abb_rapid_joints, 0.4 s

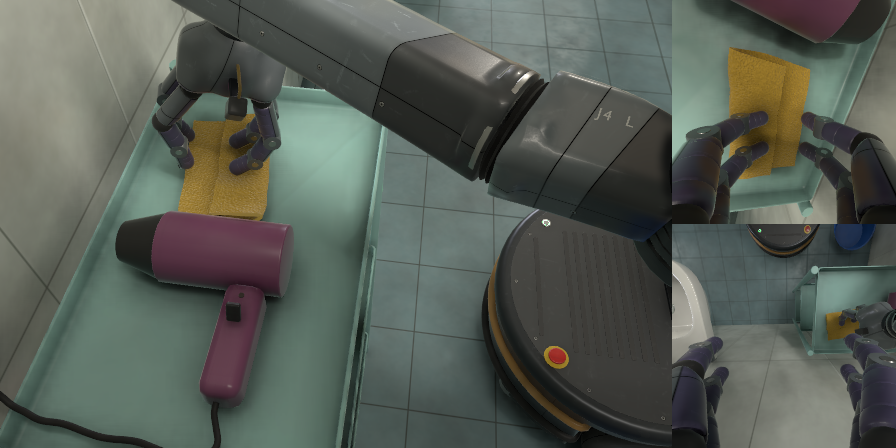R joints 109 13 -94 66 107 -98 -37, 730 -10 1101, 0 0 -100, 0 100 0, 151, tips 22 -87 176, 22 87 176, -22 87 176, -22 -87 176. L joints 66 42 -64 77 -122 82 45, 762 229 836, 30 8 -95, 92 25 31, 40, tips 22 30 176, 22 -29 175, -22 -29 176, -22 30 176. Torso joints 571. Camera 538 698 1356, 9 -58 -81, -99 -15 -1
T_ROB_R: MoveAbsJ [109.4,13.5,-93.8,65.9,107.0,-98.4,-37.0], vmax, fine, tool0;
T_ROB_R: g_MoveTo 151.3;
T_ROB_R: Set_thumb [22.1,-87.4,176.0];
T_ROB_R: Set_index [22.1,87.2,176.1];
T_ROB_R: Set_middle [-22.1,87.2,176.1];
T_ROB_R: Set_ring [-22.1,-87.2,176.1];
T_ROB_L: MoveAbsJ [66.0,42.3,-64.1,76.7,-121.8,81.5,45.2], vmax, fine, tool0;
T_ROB_L: g_MoveTo 40.3;
T_ROB_L: Set_thumb [21.9,30.3,175.9];
T_ROB_L: Set_index [22.1,-29.3,175.4];
T_ROB_L: Set_middle [-22.1,-29.5,175.7];
T_ROB_L: Set_ring [-22.1,30.2,175.9];
Set_torso [571.1];

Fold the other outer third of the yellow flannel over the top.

T_ROB_R: MoveAbsJ [109.4,13.4,-93.8,65.8,107.0,-98.4,-37.1], vmax, fine, tool0;
T_ROB_L: MoveAbsJ [65.1,44.0,-64.4,80.8,-121.2,81.5,45.0], vmax, fine, tool0;
T_ROB_L: g_MoveTo 43.3;
T_ROB_L: Set_thumb [21.9,30.4,175.9];
T_ROB_L: Set_index [22.1,-32.5,176.6];
T_ROB_L: Set_middle [-22.1,-31.7,176.1];
T_ROB_L: Set_ring [-22.1,29.7,175.8];
